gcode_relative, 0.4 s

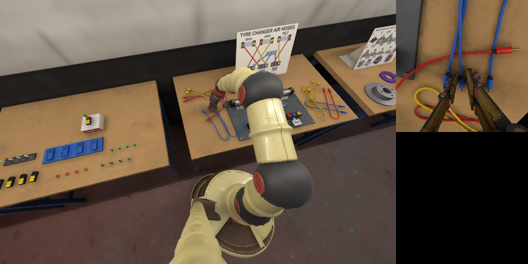R 635 200 23, 11 12 -99, -72 70 0, 21. Base. Camera 36 204 863, 41 7 -91, 18 -98 0

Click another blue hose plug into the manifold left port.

G91 G1 X0.8 Y0.0 Z1.6 A0.0 B-0.2 C0.0 S0.1
